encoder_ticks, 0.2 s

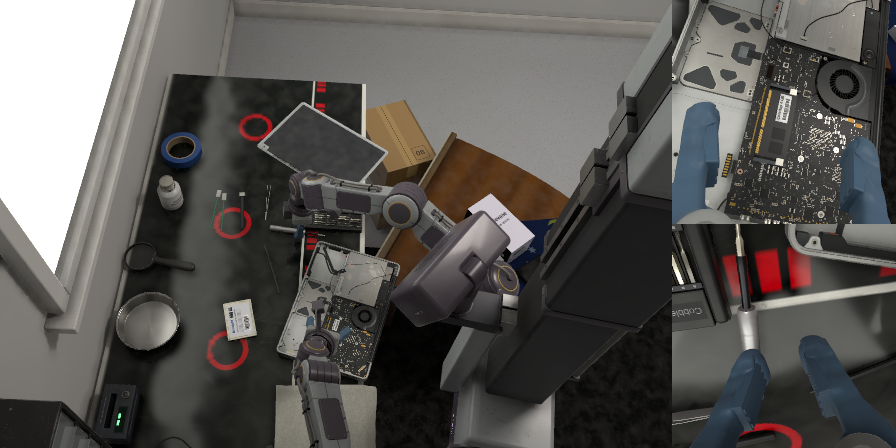R joints 119 25 18 52 43 -57 110, 514 -369 59, 7 9 -99, -31 95 7, 19. L joints 110 16 74 95 29 -25 92, 379 -94 109, -6 -71 -70, -100 9 0, 72. Torso joints 305. Base. Camera 301 486 1491, 7 -53 -85, -98 -20 4
3401,2328,2258,2639,2543,1395,3295,19,3303,2227,2885,3124,2373,1764,3097,72,305,0,0,2048

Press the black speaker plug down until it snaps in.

3485,2405,2299,2799,2516,1463,3206,9,3303,2227,2885,3124,2373,1764,3097,72,305,0,0,2048
